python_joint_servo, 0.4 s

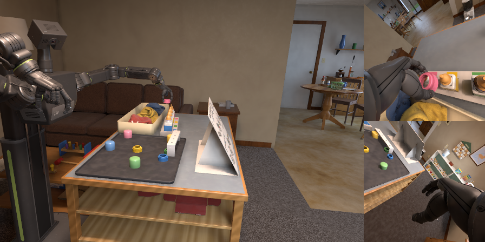R joints 30 127 -24 101 138 -60 -26, 384 -472 333, 0 0 -100, 96 29 0, 56, tips 13 5 105, 20 74 105, 5 74 105, -9 34 55, -18 33 50. L joints 117 70 -117 84 67 -71 64, 559 518 182, 0 -2 -100, -69 -72 2, 41, tips 12 -11 104, 21 -64 105, 5 -65 105, -8 -36 47, -18 -35 43. Torso joints 668. Base. Camera 839 -1154 521, -10 96 -27, 99 11 4
right.servo_j([0.522, 2.212, -0.424, 1.768, 2.405, -1.039, -0.448])
right.gripper.move(0.056)
right.move_thumb(0.013, 0.005, 0.105)
right.move_index(0.020, 0.074, 0.105)
right.move_middle(0.005, 0.074, 0.105)
right.move_ring(-0.009, 0.034, 0.055)
right.move_little(-0.018, 0.033, 0.050)
left.servo_j([2.040, 1.222, -2.040, 1.461, 1.177, -1.237, 1.109])
left.gripper.move(0.041)
left.move_thumb(0.012, -0.011, 0.104)
left.move_index(0.021, -0.064, 0.105)
left.move_middle(0.005, -0.065, 0.105)
left.move_ring(-0.008, -0.036, 0.047)
left.move_little(-0.018, -0.035, 0.043)
torso.move(0.668)
base.move(0.000, 0.000, 0.000)

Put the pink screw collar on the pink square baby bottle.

right.servo_j([0.523, 2.212, -0.425, 1.768, 2.405, -1.040, -0.448])
right.move_index(0.020, 0.073, 0.105)
right.move_little(-0.017, 0.033, 0.050)
left.servo_j([1.951, 1.097, -2.021, 1.106, 1.186, -1.256, 1.164])
left.gripper.move(0.026)
left.move_thumb(0.014, -0.039, 0.098)
left.move_index(0.018, -0.051, 0.103)
left.move_middle(0.005, -0.052, 0.102)
